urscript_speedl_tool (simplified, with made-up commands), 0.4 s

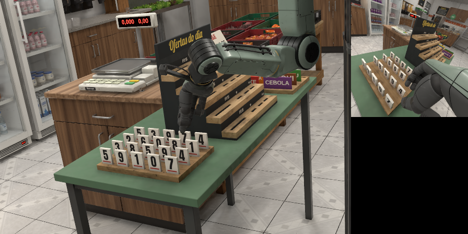R -31 439 1232, -31 95 3, 10 0 99, 30, tips 20 32 149, 30 80 150, 8 81 149, -13 48 80. Base. Camera 1391, -4 32 95, 99 13 0

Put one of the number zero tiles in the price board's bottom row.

speedl(in_tool([0.045, 0.013, 0.057, -0.03, -0.14, 0.14]), a=5)
rq_move(189)
set_thumb([0.000, 0.000, 0.000])
set_index([0.000, 0.000, 0.000])
set_middle([0.000, 0.000, 0.000])
set_ring([0.000, 0.000, 0.000])
set_base([0.000, 0.000, 0.000])
